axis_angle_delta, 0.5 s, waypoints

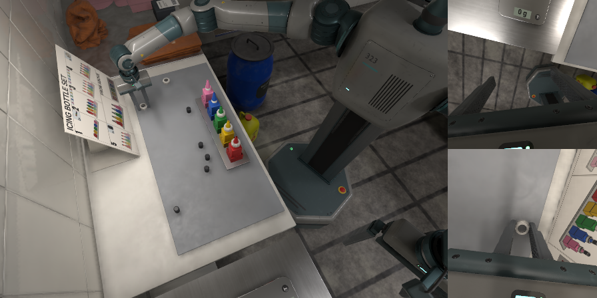R 597 -684 25, 0 0 -100, 95 -30 0, 31. L 550 261 297, 0 0 -100, 0 -100 0, 128. Base. Camera 826 55 876, -35 -35 -87, -73 69 2

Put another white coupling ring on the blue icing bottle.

right position: -3.1 3.9 5.5; rotation: 0.00 0.00 1.00 15.7; gripper: 2.7
left position: 0.0 0.0 0.0; rotation: -0.73 -0.69 -0.01 0.1
base: 0.0 0.0 0.0
